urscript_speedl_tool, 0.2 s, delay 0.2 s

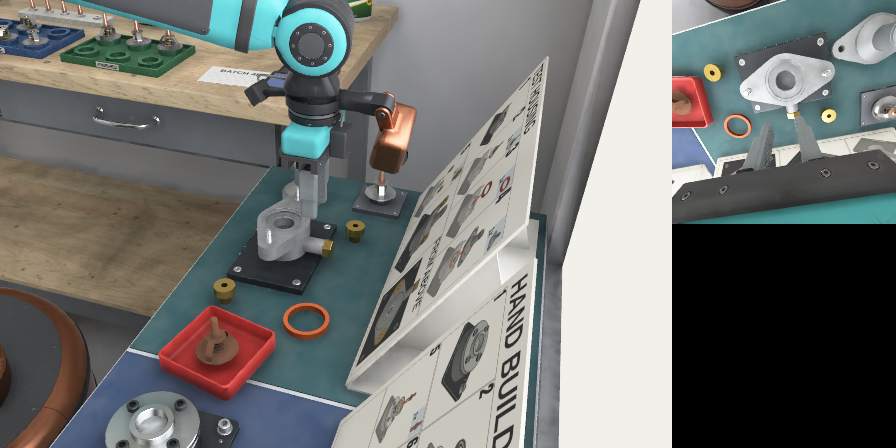R -17 458 705, 0 100 -1, 30 1 96, 30. Camera 569, 1 57 82, 100 -3 0

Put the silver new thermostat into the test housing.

speedl(in_tool([-0.058, 0.244, 0.013, 0.00, 0.00, 0.00]), a=5)
rq_move(186)
